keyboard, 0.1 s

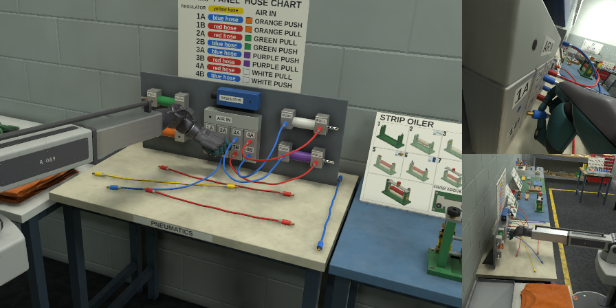R -10 658 1592, 28 90 33, 93 -17 -32, 0, tips 11 38 103, 19 58 102, 7 33 70, -8 29 64, -17 31 56. Base. Camera 719, 2 38 93, 100 -4 0

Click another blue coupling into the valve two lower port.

-
